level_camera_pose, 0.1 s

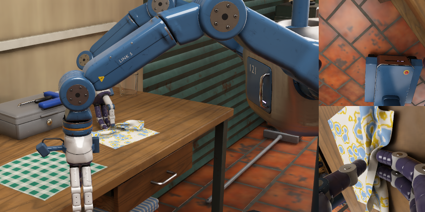R -153 539 1563, 33 75 -57, -37 66 65, 12, tips 0 -15 145, 12 14 147, -12 14 147. L -160 497 964, 0 100 0, -22 0 98, 126, tips 0 75 145, 12 -74 147, -12 -74 147. Camera 567, 0 29 96, 100 -1 0
R462635641533575443463566565012t500500500i500500500m500500500 L460624491500600500478500598126t500500500i500500500m500500500

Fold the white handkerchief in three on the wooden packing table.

R462635641533575443463566565004t500503500i500495500m500495500
